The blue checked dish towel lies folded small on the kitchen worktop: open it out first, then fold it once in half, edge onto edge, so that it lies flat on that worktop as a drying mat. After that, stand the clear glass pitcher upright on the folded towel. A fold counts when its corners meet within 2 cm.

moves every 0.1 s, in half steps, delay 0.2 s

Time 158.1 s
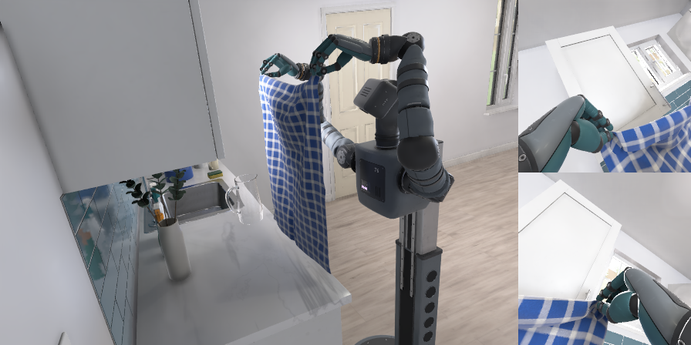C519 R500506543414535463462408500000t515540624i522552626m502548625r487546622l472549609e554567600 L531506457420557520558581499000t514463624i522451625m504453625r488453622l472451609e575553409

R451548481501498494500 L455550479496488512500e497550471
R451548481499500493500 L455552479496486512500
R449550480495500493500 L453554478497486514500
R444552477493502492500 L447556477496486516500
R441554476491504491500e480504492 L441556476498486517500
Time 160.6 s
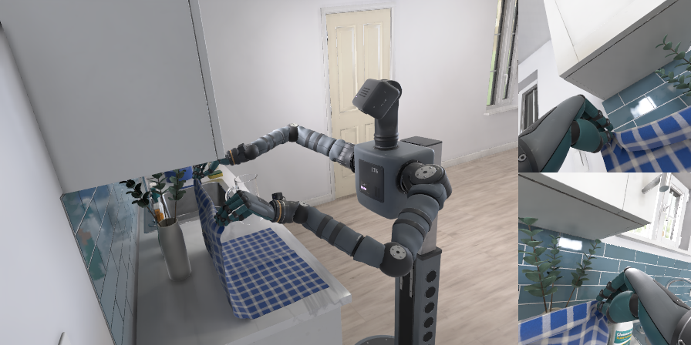C519 R427588518435564459425438523000t515540624i522552626m502548625r487546622l472549609e525569579 L459588430409535477532593517000t514463624i522451625m504453625r488453622l472451609e564616408

R474544489522488496500 L475540487503508472500
R481542488521488495500 L481540490503508472500e490468497
R493544492522488493500 L490540493504506471500
R512544502520488492500 L512542499502508470500
R535546511519488490500 L534546509502510470500
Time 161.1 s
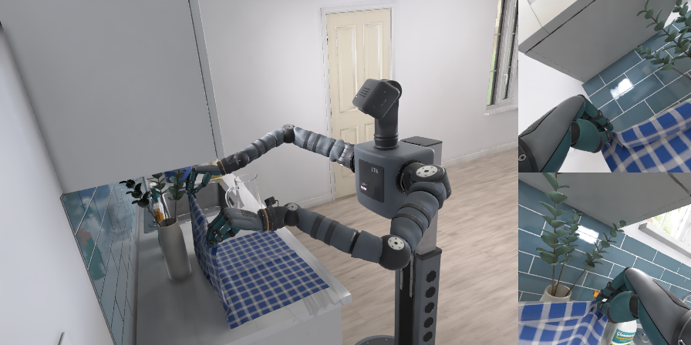C519 R419601515443575466420440501000t515540624i522553626m502548625r487546622l472549609e520568571 L452601427421560484558580516000t514462624i522451625m504453625r488453622l472451609e562609407

R557548521518490487500 L555548520503508468500
R575550526516490486500e523494534 L572550527504508466500
R582554529516490486500 L580552528504510466500t505471484
R582556529517490484500 L580552528504510466500e525488479
R580554528517490484500 L577552529502510465500
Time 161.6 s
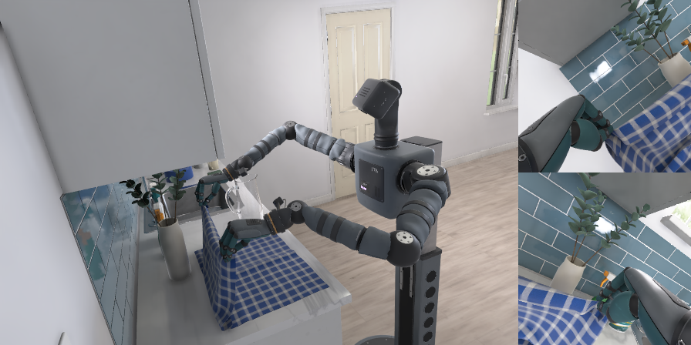C519 R430614519455586475415450482000t515541624i522553626m502548625r487546622l472549609e524566575 L462615431442581492580559513000t514456622i521454624m504452626r488453622l472451609e566605402

R581554527517490484500 L576552527502510465500
R580556528516490483500 L576554527503510468500
R580556528515490481500 L577556529502508470500
R578558528511494479500 L575558528501508473500
R574562527509496478500 L574562527500508475500
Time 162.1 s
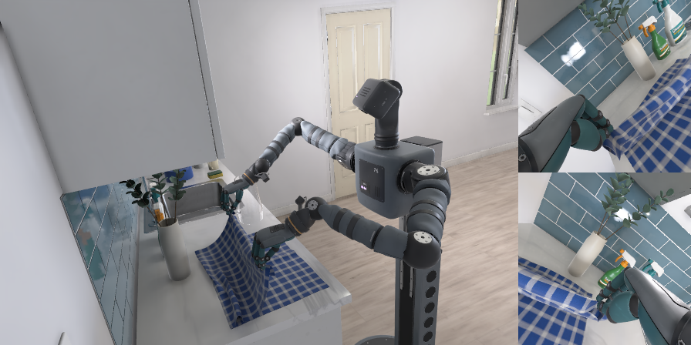C519 R450628526468593484412464468000t515541624i522553626m502548625r487546622l472549609e532565585 L482629438466594498594534506000t514456622i522453624m504452626r488453622l472451609e573604397

R572564527509498478500 L572562527499508477500e514510494
R568560525508500477500 L567560524500506479500
R557548521506500480500 L555548520499506484500
R540534514503498486500 L542536515499504488500
R523518508502500492500 L521518507498502495500
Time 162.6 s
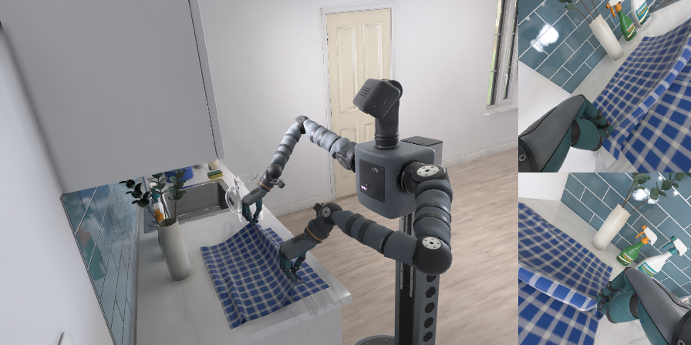C519 R472647535490599492408488462000t515541624i522553626m502548625r487546622l472549609e537564589 L504647446491600499600509499000t513455622i522453624m504452626r488453622l472451609e578607395

R511506501502500496500 L508506502499502497500
hold
hold
hold
hold
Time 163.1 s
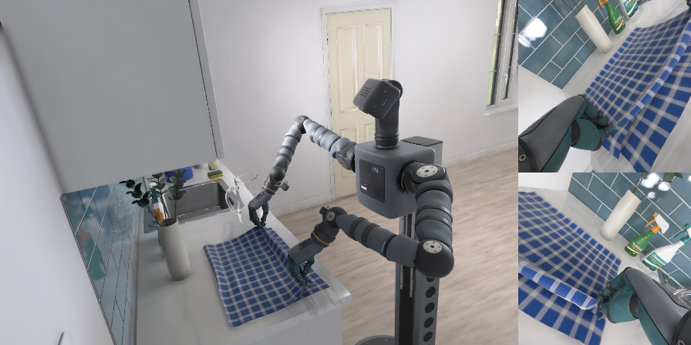C519 R478652537497600494408495462000t515541624i522553626m502549625r487546622l472549609e537564589 L510652448497600498600503496000t513455622i522453624m504452626r488453622l472451609e579609395

R502498501
hold
hold
R504498500
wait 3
R496504500504498497500 L496506500501500498500
R488510498508496497500 L488512498502502496500
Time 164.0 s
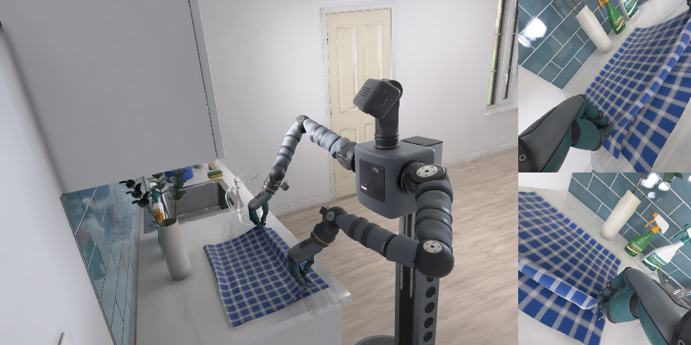C519 R478652537497600494408495461000t515541624i522553626m502549625r487546622l472549609e537564589 L510652448497600498600503496000t513455622i522453624m504452626r488453622l472451609e579609395

R483514498508496497500 L483518498503504495500
R484516496506496497500 L482520500502504496500
R486520497505496498500 L484522501501502498500
R485524499 L484524501
R486524501 L486524501
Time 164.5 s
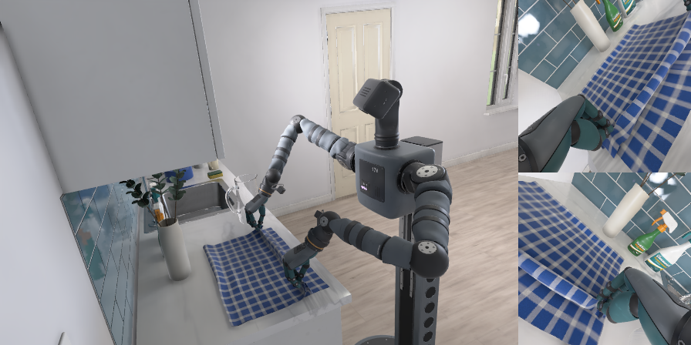C519 R474656537500600499409500459000t515541624i522553626m502548625r487546622l472549609e531562582 L506656448500600500600500494000t513455622i522453624m504452626r488453622l472451609e577610396

R488520501 L488522501
R494512499 L494514499
hold
hold
hold
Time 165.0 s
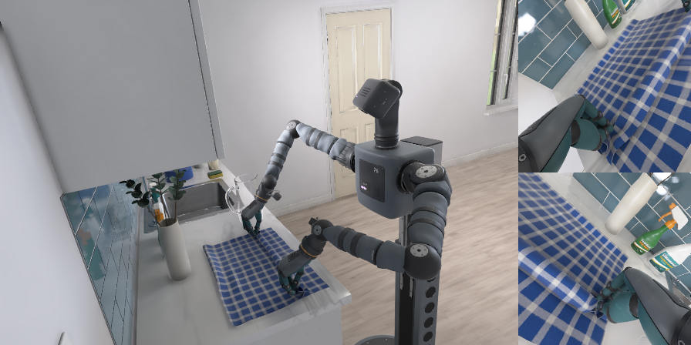C519 R470661537500600501409501458000t515541624i522553627m502548625r487546622l472549609e527566580 L502662449500600500600500494000t513455622i522453624m504452626r488453622l472451609e574613399

hold
hold
R512500504 L512502502
R520502508 L524502506
R525500509 L529502509
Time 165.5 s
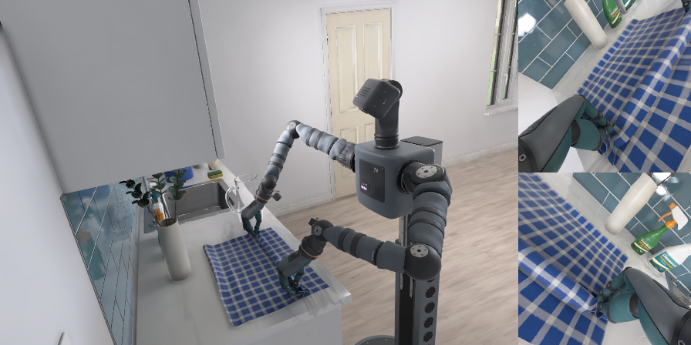C519 R470661537500600501409500458000t515541624i522553627m502548625r487546622l472549609e527567580 L502662449500600500600500494000t513455622i522453624m504452626r488453622l472451609e574613399

R525498509 L528500510
R523500508 L528500510
R521500507 L528500508e505494496
R521500507 L528500508e505494496
R520498506 L525498509
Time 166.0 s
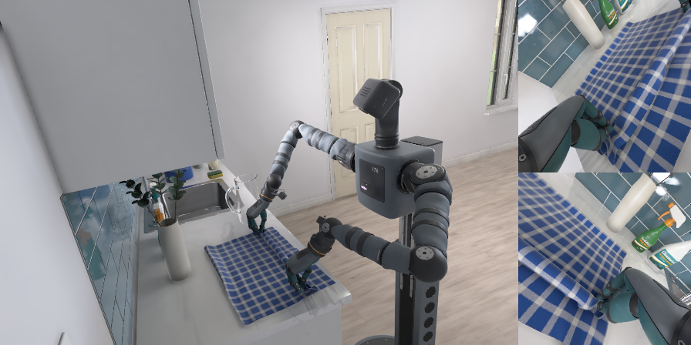C519 R476662539500600500409500458000t515541624i522553627m502548625r487546622l472549609e531568586 L509662451500600500600500494000t513455622i522453625m504452626r488453622l472451609e577614397

R512498504 L518500505
R506500501
hold
hold
hold
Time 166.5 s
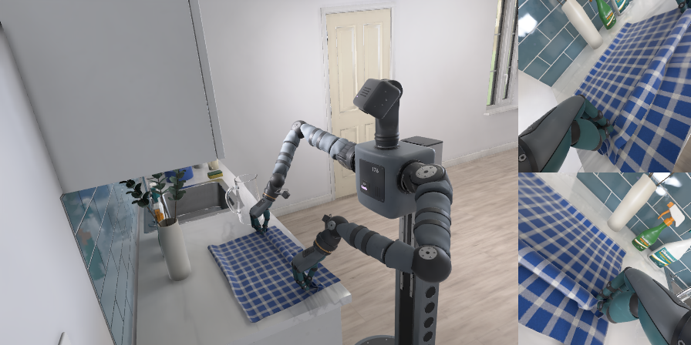C519 R479662540500600501409500458000t515541624i522553627m502548625r487546622l472549609e534569589 L513662453500600500600500494000t513455622i522453625m504452626r488453622l472451609e579613397

Re499506502
Re503518511 L503500499
Re509530521
Re511536522
Re510538519
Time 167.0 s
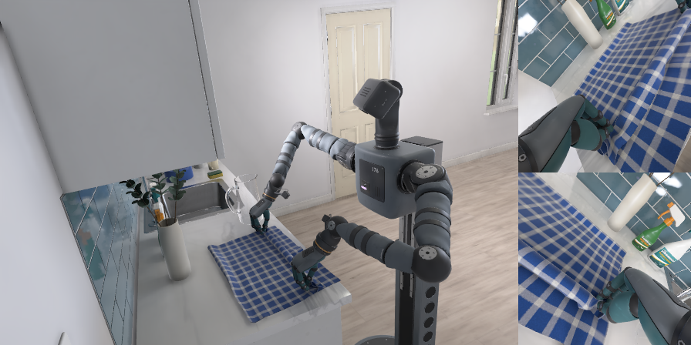C519 R479662540500600501409500458000t515541624i522553627m502548625r487546622l472549609e534571590 L513662453500600500600500494000t513455622i522453625m504452626r488453622l472451609e579613397

Re510538516
Re509536514
R503490499502500496500e501514503 L503492499498500495500
R503478499505498491500e493484492 L504480502499498488500
R502470501507498488500 L505470503500498487500
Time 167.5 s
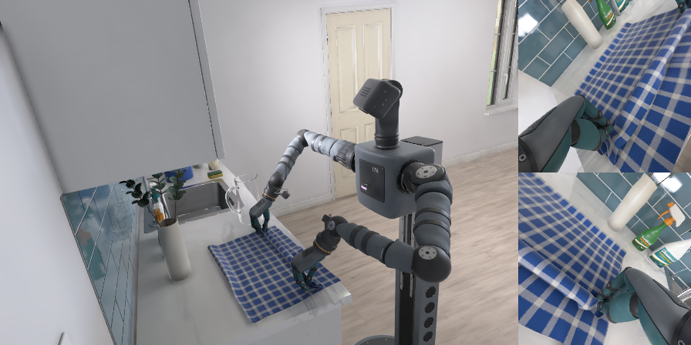C519 R479662540501600501409501458000t515541624i522553627m502548625r487546622l472549609e538581596 L513662453501600500600499494000t513455622i522453625m504452626r488453622l472451609e579613397

R504470502507498486500 L507470504499498484500
R506476501507498486500 L509476505499498484500
R508482502507496486500 L512482507499498484500
R510486503507496486500 L515488506499498486500
R510488503507496486500 L517490507499498486500
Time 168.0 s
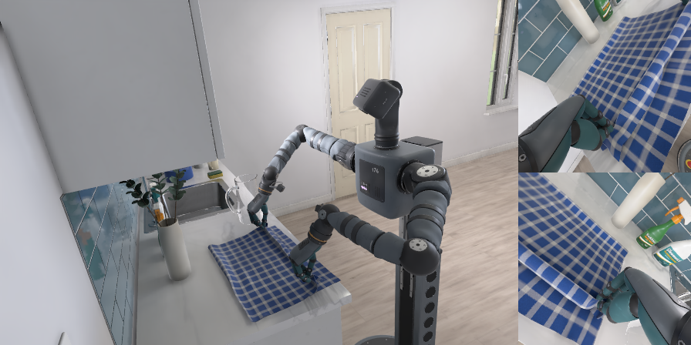C519 R480655541513599507411515456000t515541624i522553627m502549625r487546622l472549609e537575593 L515655454515599499599485496000t513454622i522453624m504452626r488453622l472451609e573609398

R512492504507496486500 L517492507499496484500
R512492502507496486500 L517492507499496484500
R512492502507498488500 L517494507499498484500
R511492501507498488500 L516494508500500487500
R508496502505498491500 L511494506500500491500
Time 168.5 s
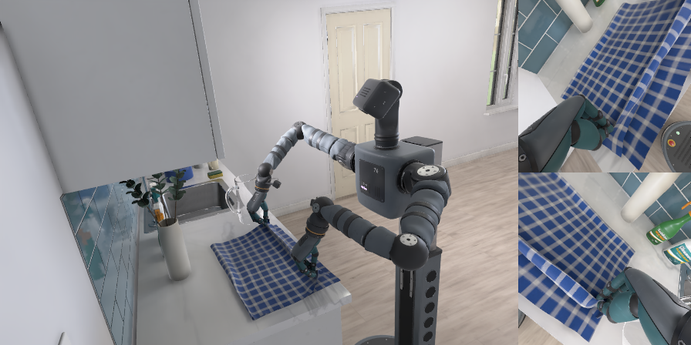C519 R482653542526596514416529454000t515541624i522553627m502549625r487546622l472549609e534570589 L519653456530596499596470499000t513454621i522453624m504452627r488453622l472451609e568607401

hold
R504498500 L504500500
hold
hold
hold
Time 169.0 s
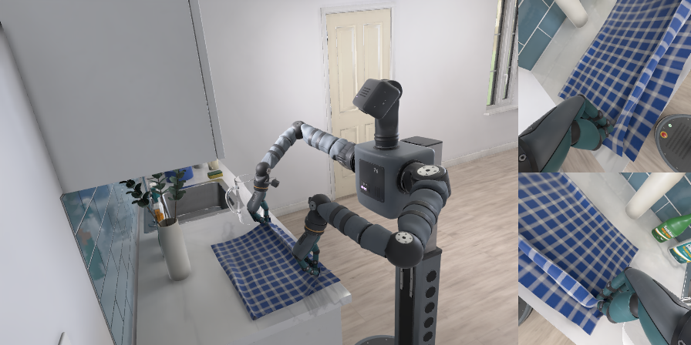C519 R483652543530594517418535454000t515541624i522553627m502549625r487546622l472549609e533569588 L521652457535594499594465499000t513454621i522453624m504452627r488453622l472451609e566606402

hold
R513510505502498501500 L508512502
R522520509501496503500 L513522505501500503500
R520520508497496505500 L513522505501500507500
R512514507495498509500 L510516503500500509500
R509512505495498509500 L506512501499498511500
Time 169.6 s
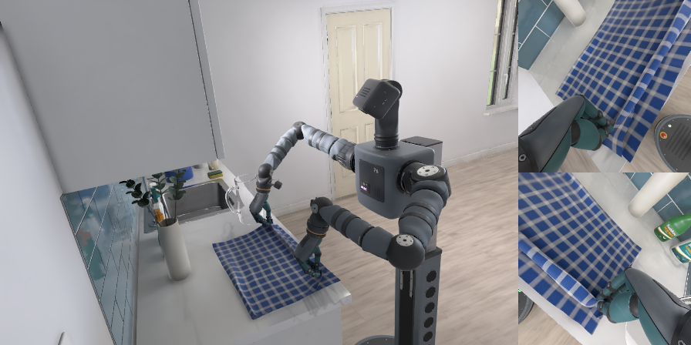C519 R486655544529594517418534453000t515541624i522553627m502549625r487546622l472549609e534570589 L522655458534594499594466499000t513454621i522453624m504452627r488453622l472451609e567608402

R506510501494498508500 L505510498501500512500
R504508500494498508500 L505510498501500512500
R504508500494498511500 L506508501499500511500
R506508501494498511500 L506508501499500511500
R506508501495498509500 L504510500501500512500
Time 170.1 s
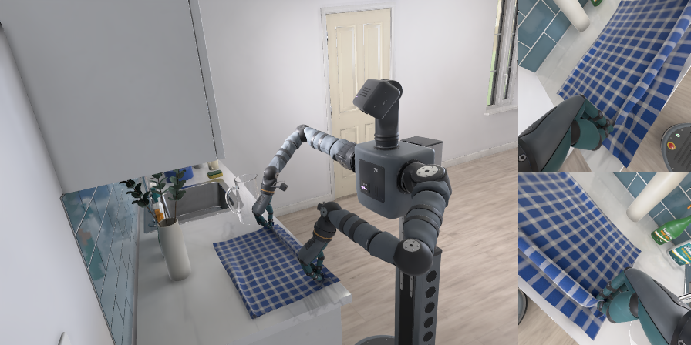C519 R486659545521597512417524450000t515541624i522553627m502549625r487546622l472549609e538575594 L523659458524597499597476499000t513454621i522453624m504452627r488453622l472451609e571610400

R505506503495498509500 L505510498501500512500
R504506502495498509500 L505508498500500509500
R504504500 L504504500500500504500
R504502500499500502500 L503502499501500503500
hold
